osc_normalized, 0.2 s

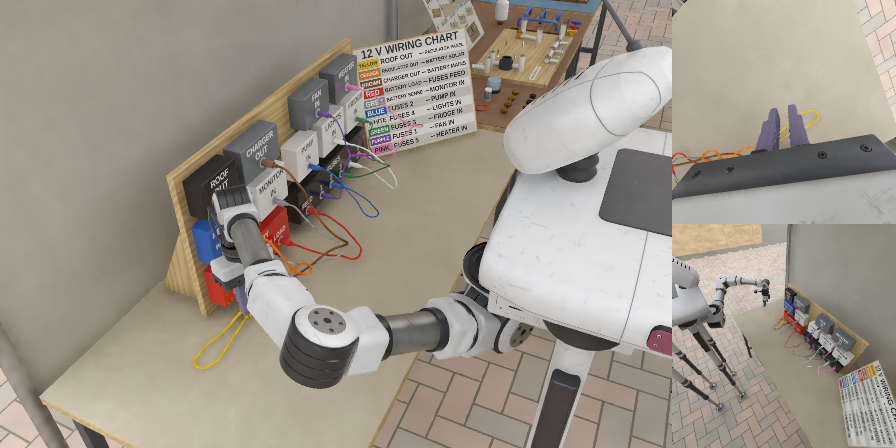R 693 97 205, -7 11 -99, 38 92 7, 13. Base. Camera 116 751 1051, 39 -69 -61, -88 -46 -4

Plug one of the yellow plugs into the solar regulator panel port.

[0.096, -0.048, -0.107, -0.072, -0.046, 0.454, 0.76, 0.000, 0.000, 0.000]
